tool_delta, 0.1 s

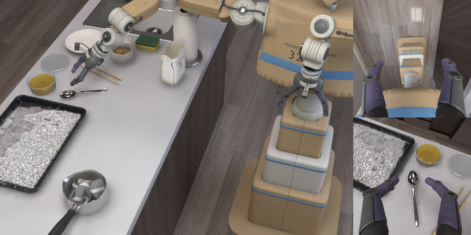R -423 1224 1458, -71 71 -7, -10 0 100, 58, tips 0 -37 146, 0 37 147. L 386 1134 1168, 0 100 0, -95 0 32, 126, tips 0 75 146, 0 -74 147. Camera 2239, -2 71 71, 100 2 0

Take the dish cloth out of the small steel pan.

R505470485504501497491t500505500i500496500 L500500500500500500500
